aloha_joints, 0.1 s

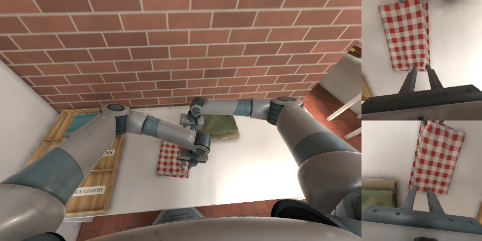R joints 66 31 -93 95 71 -65 -106, 585 -92 878, 3 21 -98, 13 97 21, 34. L joints 68 -1 -109 104 67 -91 104, 383 -65 877, 3 21 -98, -13 -97 -21, 34. Torso joints 861. Base. Head -7 51. Camera 133 -10 1581, 63 -7 -78, -11 -99 0
[1.194, -0.025, -1.896, 1.818, 1.164, -1.587, 1.809, 0.27, 1.154, 0.545, -1.621, 1.665, 1.242, -1.141, -1.853, 0.27, 0.861, 0.000, 0.000, 0.000, -0.114, 0.884]

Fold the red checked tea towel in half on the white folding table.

[1.188, 0.001, -1.894, 1.843, 1.143, -1.559, 1.809, 0.19, 1.162, 0.532, -1.633, 1.650, 1.238, -1.165, -1.849, 0.29, 0.861, 0.000, 0.000, 0.000, -0.114, 0.884]
